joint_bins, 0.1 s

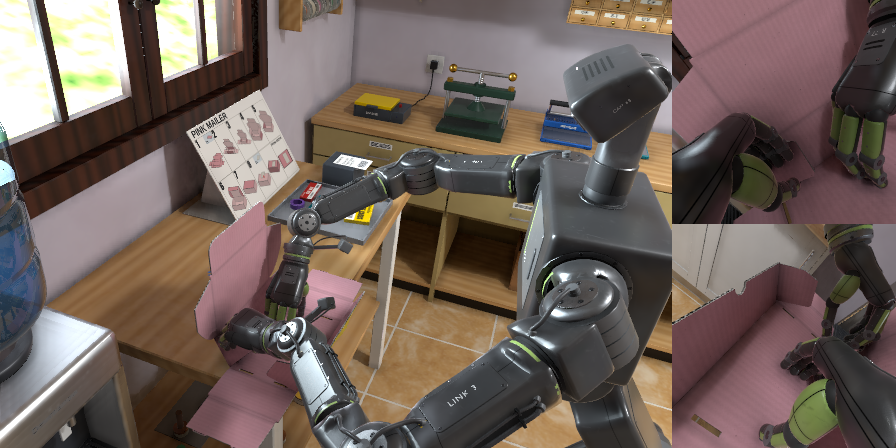R joints 76 22 -97 63 119 -52 -63, 530 -31 837, -3 1 -100, 0 100 1, 70, tips 15 4 124, 21 90 125, 4 90 125, -12 90 122, -27 91 109. L joints 57 41 -80 96 18 -34 70, 581 88 874, 29 -30 -91, -89 25 -37, 20, tips 15 -30 124, 21 -64 125, 4 -64 125, -12 -65 122, -28 -67 109. Torso joints 436. Base. Camera 219 821 1644, 22 -83 -52, -96 -29 5

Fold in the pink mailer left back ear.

128 128 128 128 128 128 128 198 128 128 128 128 128 128 128 128 128 128 128 128 128 128 128 128 128 128 129 128 128 128 76 128 133 128 127 123 128 128 123 128 128 123 128 128 123 128 128 128 128 128
